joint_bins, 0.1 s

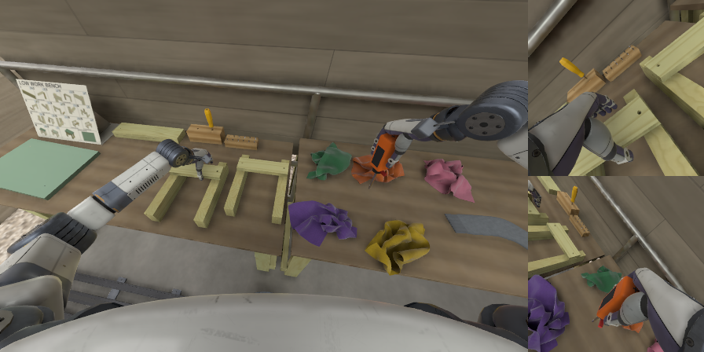R joints 49 81 -37 124 76 -70 26, 477 -332 330, 0 0 -100, 97 26 0, 38, tips 12 16 128, 21 69 129, 2 68 125, -10 42 58, -22 41 53. L joints 41 43 -50 88 42 -56 26, 629 256 90, 0 0 -100, -98 19 0, 84, tips 15 2 125, 21 -96 126, 4 -96 125, -12 -97 122, -27 -96 107. Torso joints 740. Base. Head 0 52. Camera 126 0 685, 62 0 -79, 0 -100 0

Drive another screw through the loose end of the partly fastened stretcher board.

128 128 128 128 128 128 128 60 128 128 128 128 128 128 128 128 128 128 128 128 128 128 128 131 130 130 132 131 122 128 222 128 128 128 128 128 128 128 128 128 128 128 128 128 128 128 128 128 128 128 128 128
